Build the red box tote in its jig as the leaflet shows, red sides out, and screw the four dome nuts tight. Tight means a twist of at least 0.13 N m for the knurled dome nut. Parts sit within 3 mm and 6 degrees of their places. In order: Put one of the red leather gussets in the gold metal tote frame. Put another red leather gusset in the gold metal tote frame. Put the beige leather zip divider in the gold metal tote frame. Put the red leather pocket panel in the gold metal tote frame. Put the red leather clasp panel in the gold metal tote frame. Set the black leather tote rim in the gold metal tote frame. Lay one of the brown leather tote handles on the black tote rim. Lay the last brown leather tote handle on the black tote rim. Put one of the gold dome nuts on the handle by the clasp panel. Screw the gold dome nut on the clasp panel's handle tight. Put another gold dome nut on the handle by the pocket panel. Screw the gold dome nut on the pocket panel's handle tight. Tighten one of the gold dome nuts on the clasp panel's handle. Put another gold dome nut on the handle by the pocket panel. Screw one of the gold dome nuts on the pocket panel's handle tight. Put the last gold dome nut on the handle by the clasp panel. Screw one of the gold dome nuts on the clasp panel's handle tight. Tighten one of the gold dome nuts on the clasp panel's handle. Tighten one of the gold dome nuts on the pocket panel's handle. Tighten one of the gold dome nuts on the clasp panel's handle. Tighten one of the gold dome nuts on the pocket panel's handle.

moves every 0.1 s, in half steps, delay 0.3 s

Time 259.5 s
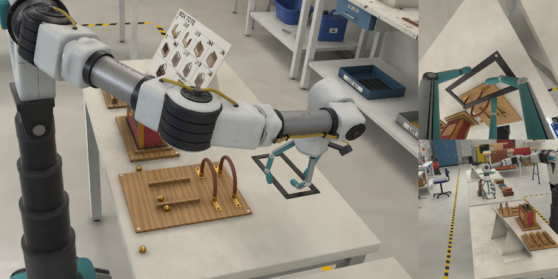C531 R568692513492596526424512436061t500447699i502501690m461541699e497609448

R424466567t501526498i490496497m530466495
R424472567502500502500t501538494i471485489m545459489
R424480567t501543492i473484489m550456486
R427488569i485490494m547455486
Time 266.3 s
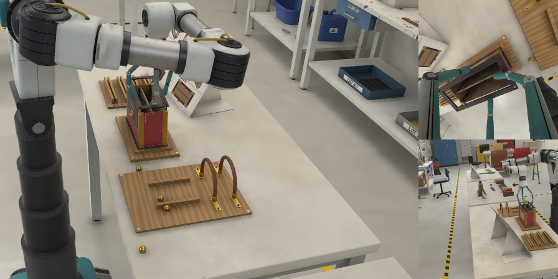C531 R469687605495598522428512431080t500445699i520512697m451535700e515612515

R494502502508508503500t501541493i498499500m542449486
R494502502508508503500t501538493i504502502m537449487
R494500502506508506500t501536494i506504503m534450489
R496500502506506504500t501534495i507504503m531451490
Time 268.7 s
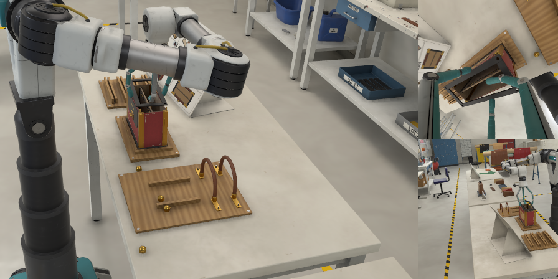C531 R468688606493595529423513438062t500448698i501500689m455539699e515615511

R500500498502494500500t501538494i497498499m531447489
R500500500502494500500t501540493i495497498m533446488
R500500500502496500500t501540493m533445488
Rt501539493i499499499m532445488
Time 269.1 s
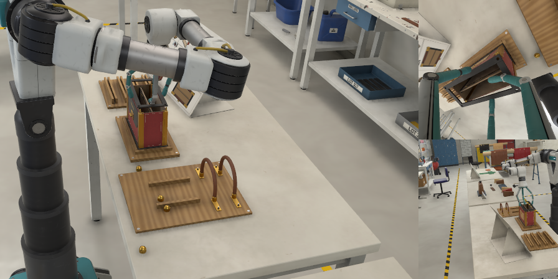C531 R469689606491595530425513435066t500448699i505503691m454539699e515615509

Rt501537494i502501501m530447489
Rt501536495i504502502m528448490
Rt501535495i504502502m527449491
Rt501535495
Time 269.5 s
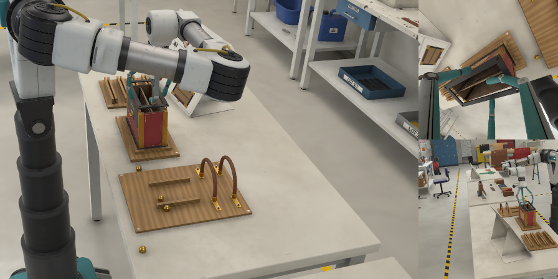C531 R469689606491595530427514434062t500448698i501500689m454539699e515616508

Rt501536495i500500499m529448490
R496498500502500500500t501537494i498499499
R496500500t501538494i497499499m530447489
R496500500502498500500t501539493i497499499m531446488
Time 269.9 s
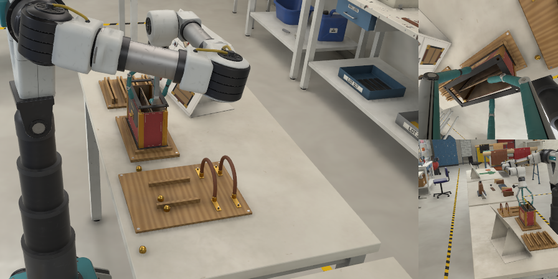C531 R469689606491595530427514433066t500448699i505502691m454538699e515616508

R496502500502498500500t501538494m531446489
R496502500t501538494i501500500m530447489
R496504500t502537494m529448490
R496504500t502536494i502501501m528448490
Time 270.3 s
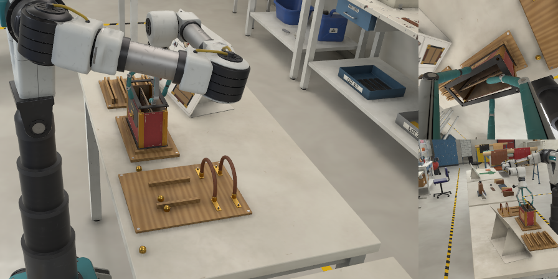C531 R469689606491594531427515433063t500448698i502501690m454539699e515616507

R496504500t502536494
R498504502t502536494
R496504500t502536494
R496506500t502536494
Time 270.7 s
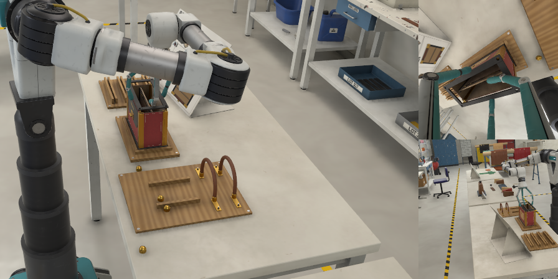C531 R469690606490594532427515433064t500448698i503502690m454538699e515617507

R496506500t502536494
R496508500t502537494
R496508502t502537494
Rt502537494
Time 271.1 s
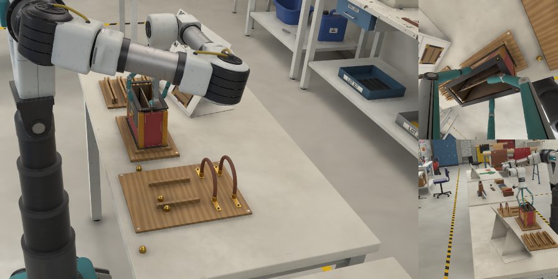C531 R469691606490594532427515433065t500448698i503502691m454538699e515617507

Rt502537494
R496500500t502537494
Rt502537494
Rt502537494
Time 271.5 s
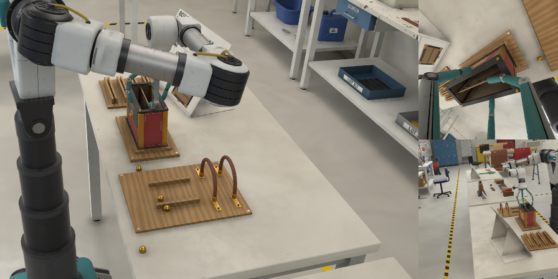C531 R469693606490594532427515433065t500448698i503502691m454538699e514618507

Rt502537494
Rt502537494
R496498502496500498500t502537494
R496498504488500495500t502537494
R494496506477500492500t502537494
R495492508469500488500t502537494
R493490513461500487500t502537494e493458605
R493488513459500485500t502537494
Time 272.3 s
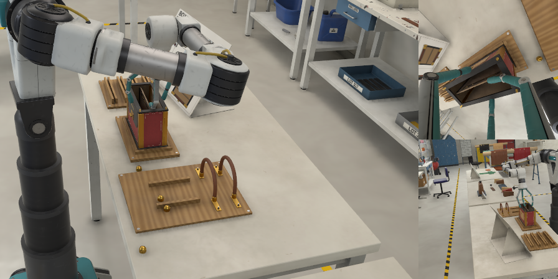C531 R469693606491595530427514433065t500448698i503502691m454538699e514618508

R491488515457500485500t502537494
R491488515459500485500t502536494
R491490513463500486500t502536494
R493492511471500490500t502536494
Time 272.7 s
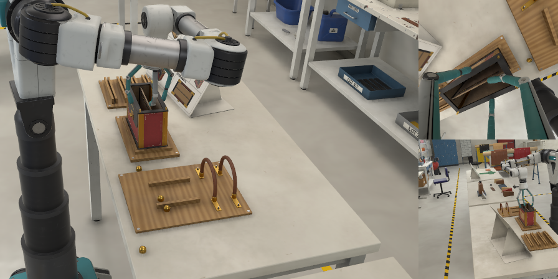C531 R469692606497599511428506431065t500448698i503502691m454539699e513612524

Rt502536494
R494496504492500497500t502536494m527449490
Rt502536494
Rt502536494
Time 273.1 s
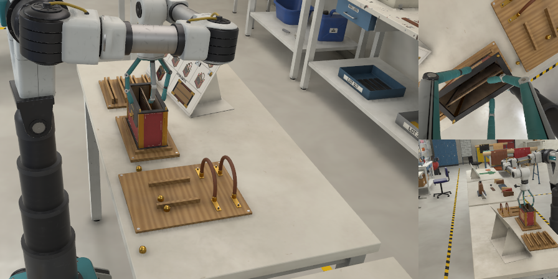C531 R469690606505599490428497431065t500448698i503502691m454539699e509608541

R496498502t502536494
Rt501527497m526463494
Rt501509500m509489500
Rt500499500m500501500
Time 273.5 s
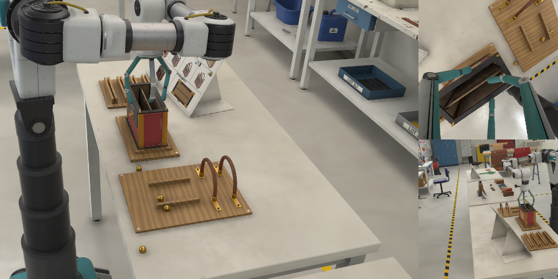C531 R469689606506599486428495431065t500448698i503502691m454538699e508607543

Rt500499500i501501500m499501500
Rt500499500i502501500m498500500
Rt500498500i503502500m497500500
Rt500495500i509505502m493500500
Rt500489500i523513506m486499500
Rt500486500i534519507m483501500
Rt500489501i536521506m486501500
Rt500496501i529517503m494500500
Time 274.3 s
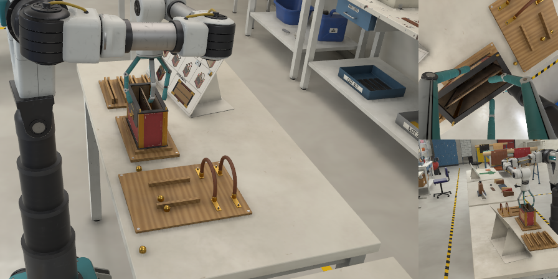C531 R469689606506599487428495431073t500443699i507504691m450540699e508607543

Rt500501500i519511501m500498500
Rt500504500m502497500
R498492500t500504500m503497500
R498486500m504497500
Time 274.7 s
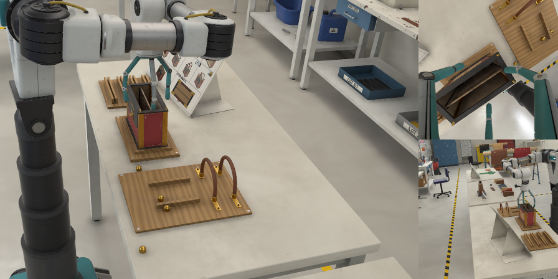C531 R469689606506599487428495431124t500429699i548528699m433541699e508607543

R500478500m504497500
R500472498m504497500
R502466496m504498500
R502462494m504498500
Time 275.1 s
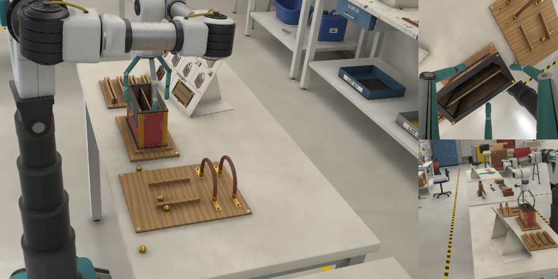C531 R469689606506599487428495431125t500433699i557533699m436537699e508607543

R504462494
R504464494
R502474496
hold
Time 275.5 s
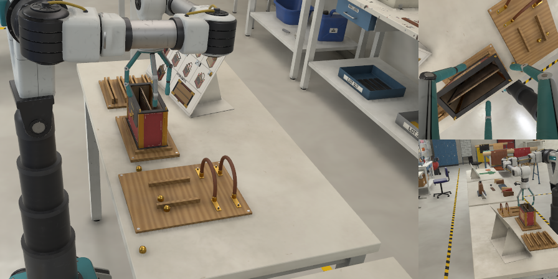C531 R469684605506599487428495431121t500434700i557533699m441534699e509604542

hold
hold
hold
hold
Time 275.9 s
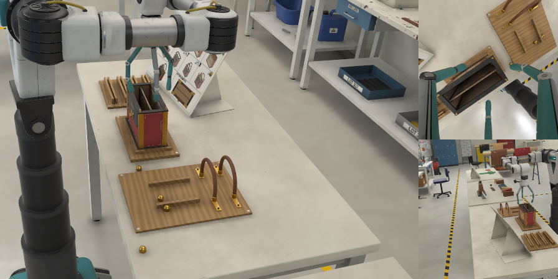C531 R470680604506599487428495431120t500434700i557533699m442534699e509602541

R500498496502504500500
R503498492504508500500
R511498483504512500500
R516498475504514500500t500503500i497498500m503498500
R526496466504516500500t500508500i493496500m508495500
R531496460506516502500t500512500i489494500m511493500
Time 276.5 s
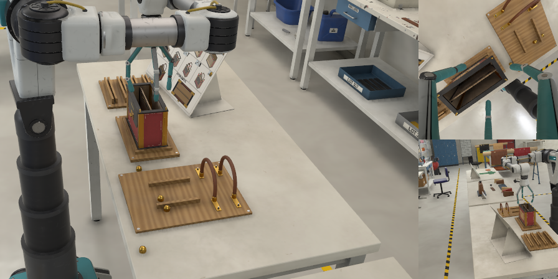C531 R471679604506599487427496432120t500434700i557533699m442534699e510602540

R537496451506516502500t500512500i489494500m511493500
R542496445506516500500t500512500i489494500m511494500
R544496441504516500500t500512500i490494500m511494500
R546496441504514500500t500512500i490494500m511494500
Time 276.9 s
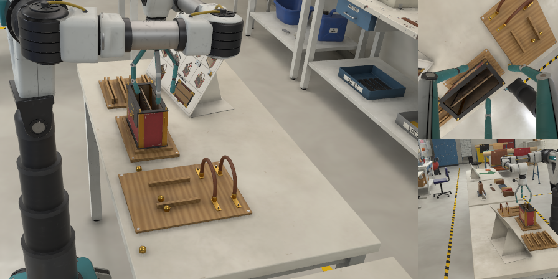C531 R474679599505599490421497438104t500441700i550529699m449529699e512602532

R546498441504514500500t500512500i490494500m510494500
R546500439504514500500t500504500i495497500m505497500
R546502439504516500500t500515497i481489496m518489496
R546504439504516500500t500503500i497498500m503499500
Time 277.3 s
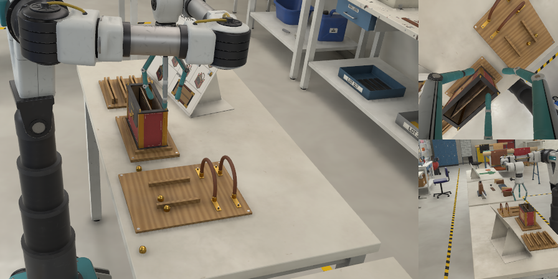C531 R481679590504600493416499445073t500457700i537522699m463521699e515602518

R546506439506516500500t500511498i488493498m512493498
R546508439506514500500t500495501i507504502m493504502
R546508439506514500500t500496501
R544510439504514500500
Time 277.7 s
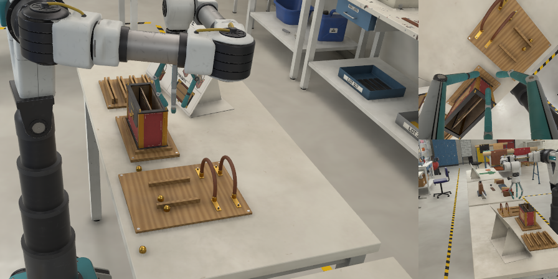C531 R489680580503600495412500453041t500471698i522513697m477513697e516602504

R544510441504516500500
R544510439504516500500
R544508439504516500500
R544508437504514500500e474498412
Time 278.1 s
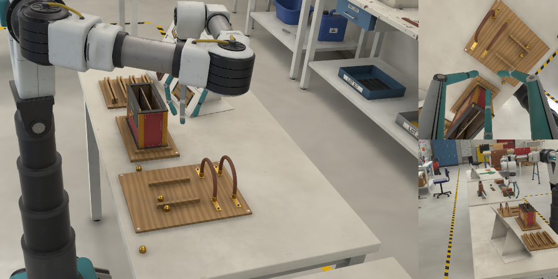C531 R497681570503600498408502460054t500466699i528516699m471516699e515603488

R542512439504510500500
R542518441502506500500
R540524445
R539536451
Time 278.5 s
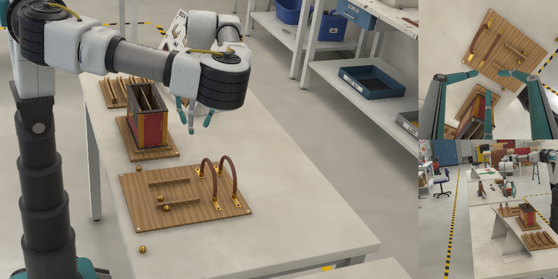C531 R504683560502600501405503468055t500466700i529517699m471517699e511604475

R531548460
R524558468
R517562479
R509560487e491516489
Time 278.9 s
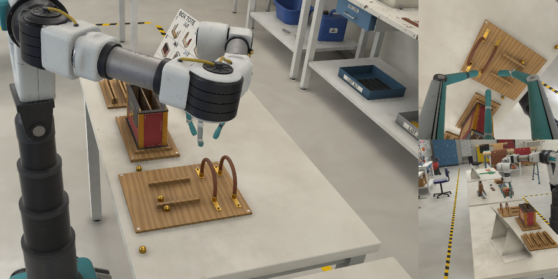C531 R511687550502600502404503471055t500466700i529517699m471517699e508605464

R504552494
R500542498
R498532500
R498522502
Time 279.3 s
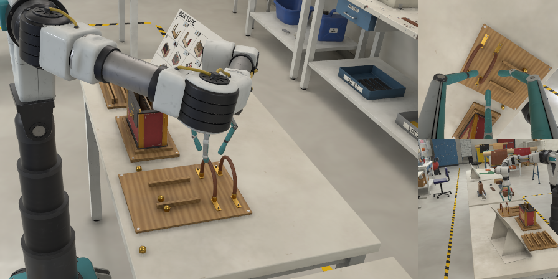C531 R515697546502600501404502471055t500466700i529517699m471517699e506608461

hold
hold
hold
R496498500
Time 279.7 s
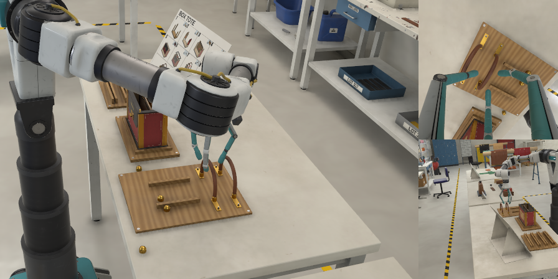C531 R516703545502600501404503471055t500466700i529517699m471517699e506610462

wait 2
Rt500505500i496498500m504498500
hold
Rt500505500i496498500
R498496500t500505500i496498500m504498500
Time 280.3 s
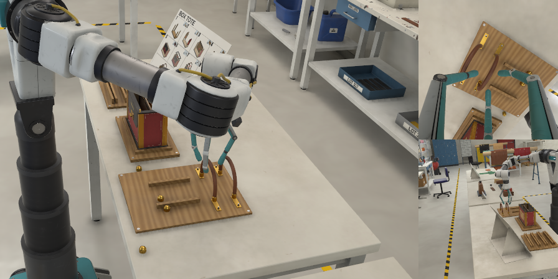C531 R516704545502600501404503471055t500466700i529517699m471517699e505610462

Rt500505500i496498500
Rt500505500i496498500m503498500
Rt500505500i496497500m503498500
Rt500505500i496497500m503498500
